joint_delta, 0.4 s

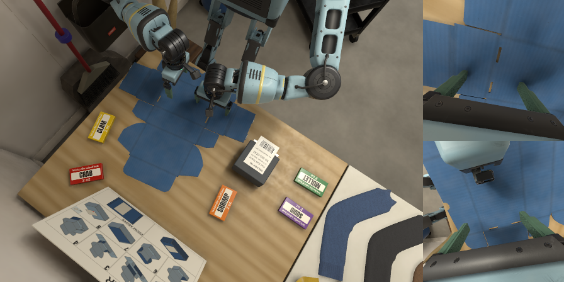R joints 69 18 -71 102 53 -100 -20, 416 -43 870, 5 0 -100, 100 6 5, 110. L joints 75 29 -85 101 61 -85 76, 413 105 815, 0 0 -100, 7 -100 0, 110. Torso joints 481. Base. Camera 801 265 1766, -27 -10 -96, -48 88 4

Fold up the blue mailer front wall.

R459517479568475495549500 L496496496490495507495500 B500500500
